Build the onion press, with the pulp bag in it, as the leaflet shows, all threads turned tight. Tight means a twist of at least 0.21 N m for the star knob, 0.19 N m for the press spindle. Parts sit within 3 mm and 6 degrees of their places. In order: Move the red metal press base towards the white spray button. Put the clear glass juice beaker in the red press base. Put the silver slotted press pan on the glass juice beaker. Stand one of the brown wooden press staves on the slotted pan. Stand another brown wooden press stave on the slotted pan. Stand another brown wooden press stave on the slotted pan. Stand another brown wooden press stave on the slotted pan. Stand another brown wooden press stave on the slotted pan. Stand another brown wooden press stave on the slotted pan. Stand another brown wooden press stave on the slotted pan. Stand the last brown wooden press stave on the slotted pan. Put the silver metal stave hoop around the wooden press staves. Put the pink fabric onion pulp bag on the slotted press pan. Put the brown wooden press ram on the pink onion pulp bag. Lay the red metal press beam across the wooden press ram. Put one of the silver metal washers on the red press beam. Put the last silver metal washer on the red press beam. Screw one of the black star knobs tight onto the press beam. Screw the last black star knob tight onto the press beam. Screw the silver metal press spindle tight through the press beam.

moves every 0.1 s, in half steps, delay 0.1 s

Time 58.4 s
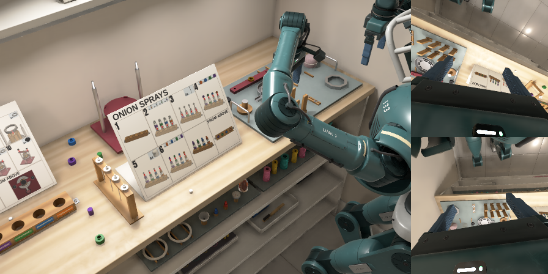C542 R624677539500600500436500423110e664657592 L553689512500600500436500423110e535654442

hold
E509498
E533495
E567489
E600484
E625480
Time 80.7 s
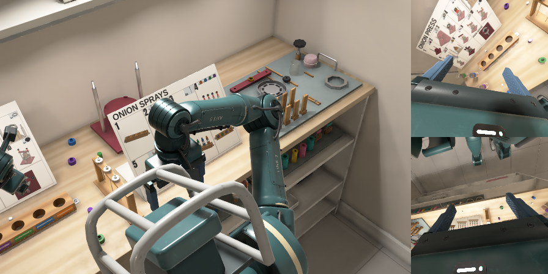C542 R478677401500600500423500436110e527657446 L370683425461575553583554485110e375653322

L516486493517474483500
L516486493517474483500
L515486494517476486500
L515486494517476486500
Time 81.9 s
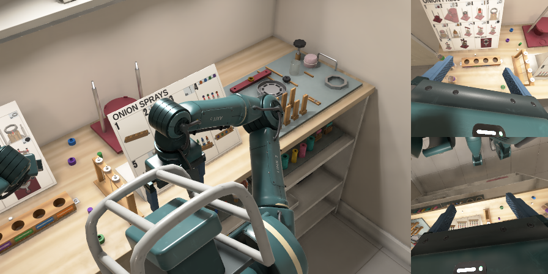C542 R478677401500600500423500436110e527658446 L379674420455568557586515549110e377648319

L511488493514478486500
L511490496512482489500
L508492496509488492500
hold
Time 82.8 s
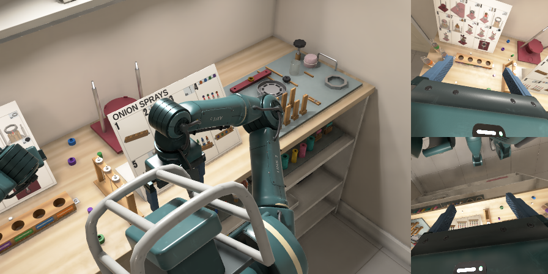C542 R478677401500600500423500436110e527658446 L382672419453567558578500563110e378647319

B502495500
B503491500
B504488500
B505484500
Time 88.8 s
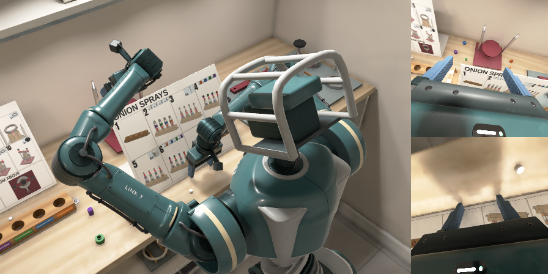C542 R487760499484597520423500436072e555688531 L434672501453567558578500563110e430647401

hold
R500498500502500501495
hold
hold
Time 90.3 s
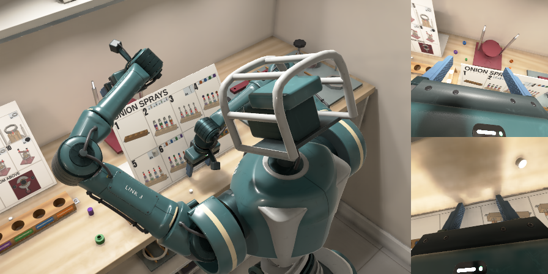C542 R485759501484597520422500437070e554688531 L434672501453567558578500563110e430647401

hold
R496500505
hold
hold
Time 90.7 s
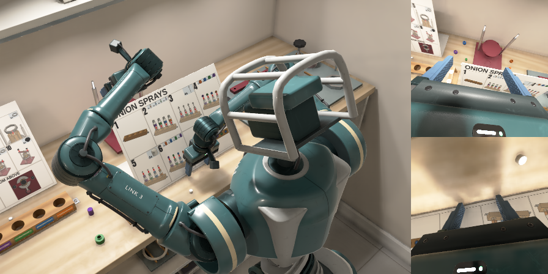C542 R484759502484597520422500437070e554688531 L434672501453567558578500563110e430647401

hold
R499502502
R497502503
R496502507
R494502511
R493504512
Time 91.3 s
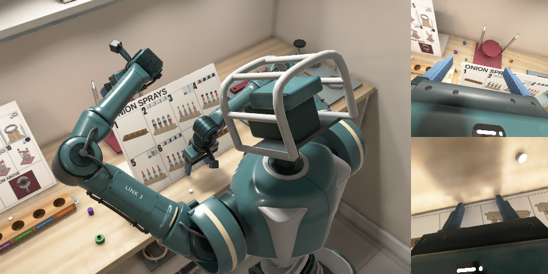C542 R484759502484597520422500437070e554688531 L434672501453567558578500563110e430647401

R492502509
R492502509
R491502511
R490502512
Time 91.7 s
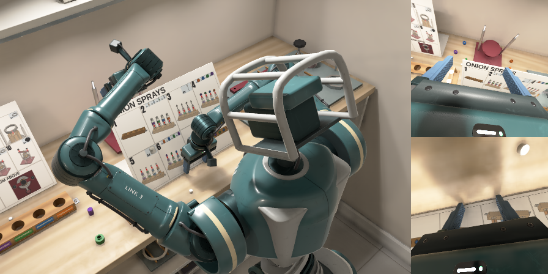C542 R482759504484597520422501437070e554688531 L434672501453567558578500563110e430647401

R491502511
R490502510
R491502508500498500500
R492504509
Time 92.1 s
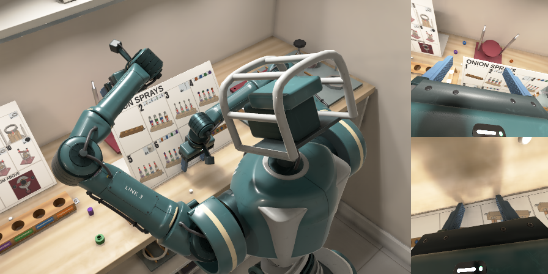C542 R480759506484597520422500437070e553689531 L434672501453567558578500563110e430647401

R492502509
R494502508
R496502505
R497504503
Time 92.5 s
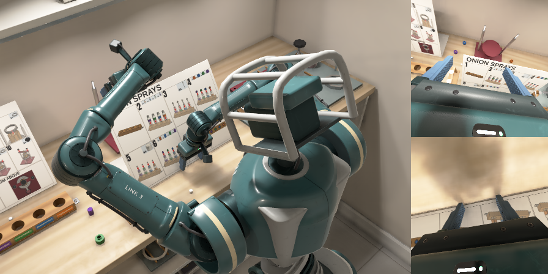C542 R479759508484597520423501436070e553689531 L434672501453567558578500563110e430647401

hold
hold
R509484492500504500500
R521464484499508502500
R527448476499512504500
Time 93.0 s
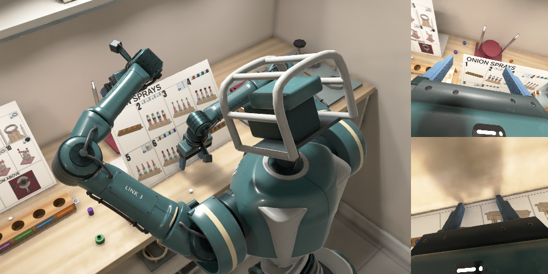C542 R480757507485597521422501438070e554687531 L434672501453567558578500563110e430647401

R529444474497514503500
R527444476497516503500
R528442479496518505500
R524444483496524507500e521466499
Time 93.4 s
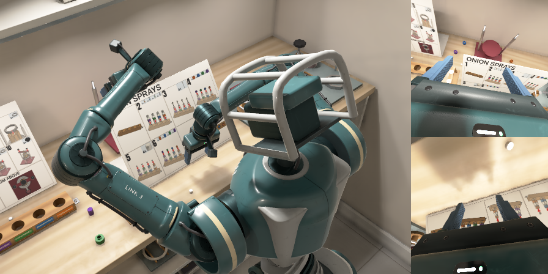C542 R486745502484596521415497447070e558681532 L434672501453567558578500563110e430647401

R516448490495528509503
R511452496496530512500
R507456501496532512495
R503462503494532513500
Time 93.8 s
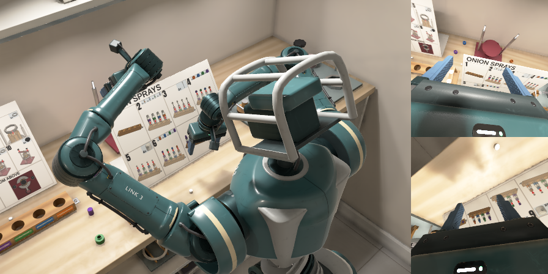C542 R489734500480596521407489465072e562676531 L434672501453567558578500563110e430647401

R501464506496532515500
R501462506497532513500
R501462506496532512500
R502462507496532515500
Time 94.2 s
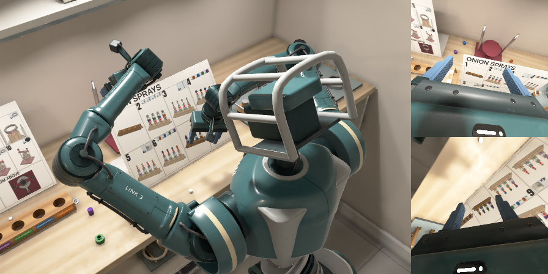C542 R490726501476594524403479489068e565673531 L434672501453567558578500563110e430647401

R504464508496532515497
R502464507497532513507
R501462506496532512500
R499462504496532515500
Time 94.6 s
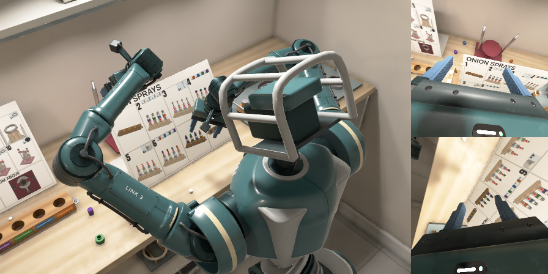C542 R490718503473592527406469512065e568669531 L434672501453567558578500563110e430647401

R501464506496532515500
R502464507497532513500
R502464507496532512497
R502462507496532515500e508476494
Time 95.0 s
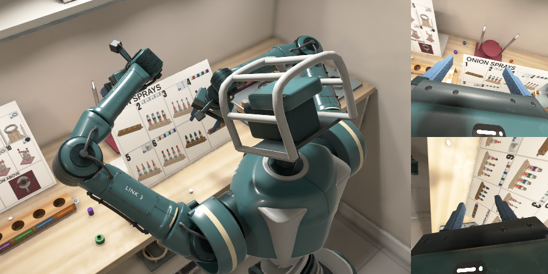C542 R490710504470590531415460535064e569666530 L434672501453567558578500563110e430648401

R502462507496532515500
R502462507496532515500
R501464508496532512500
R500466510497532513500
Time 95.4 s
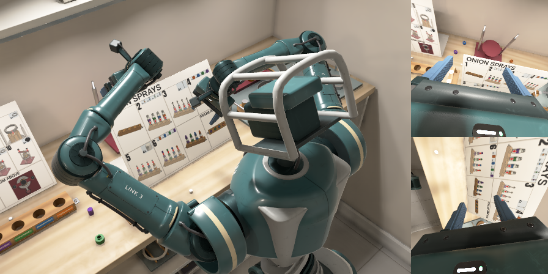C542 R491702505469588535430454555062e570662528 L434672501453567558578500563110e430647401

R498468509496530515503
R496472512495530516500
R491476514492530516495
R487482516490528518500
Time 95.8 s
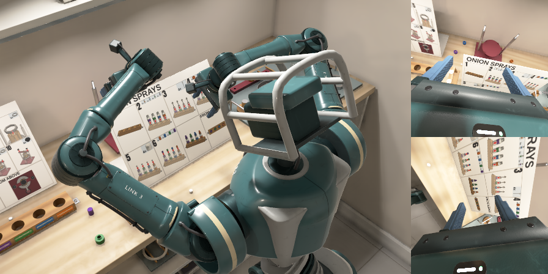C542 R490696508468586539450450570065e570660527 L434672501453567558578500563110e430647401

R485484516490526518500
R483486517489528520500
R483486517489528520500
R485486519490528518500
